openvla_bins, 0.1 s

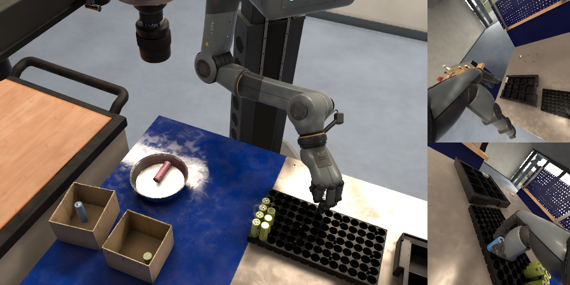R 262 135 961, 3 79 61, 28 58 -76, 9, tips 17 34 124, 25 60 125, 6 59 125, -13 41 62. L 444 -159 667, -1 70 71, -35 -67 65, 96, tips 17 13 122, 29 -106 123, 6 -107 125, -18 -107 121. Camera 841, 1 -70 -71

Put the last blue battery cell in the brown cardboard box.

128 123 123 128 128 128 0 128 128 128 128 128 128 128 128 128 128 128 127 128 128 128 128 128 128 255 128 128 128 128 128 128 128 128 128 128 128 128
